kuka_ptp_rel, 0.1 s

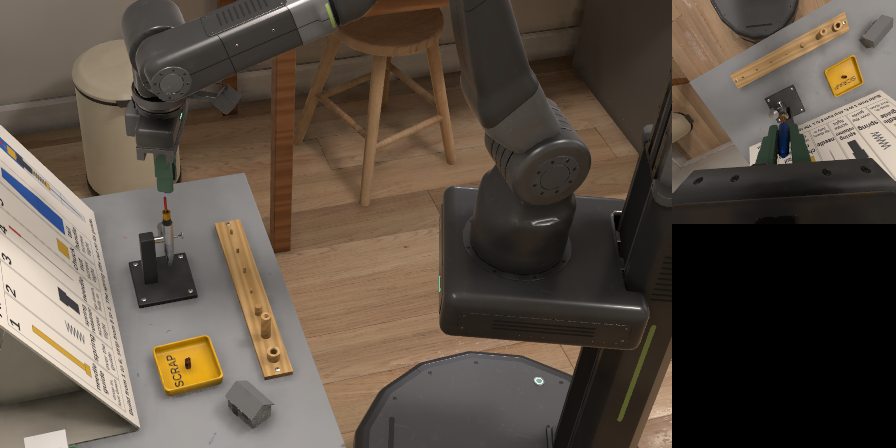R joints -21 32 76 0 71 -159, 563 123 1001, 0 0 -100, 0 100 0, 15. Torso joints 419. Camera 308 1238 1991, 2 -73 -69, -100 -7 5

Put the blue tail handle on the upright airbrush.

PTP_REL {A1 0.06, A2 0.34, A3 0.18, A4 0.03, A5 -0.43, A6 -1.02}
GRIP(0.0)
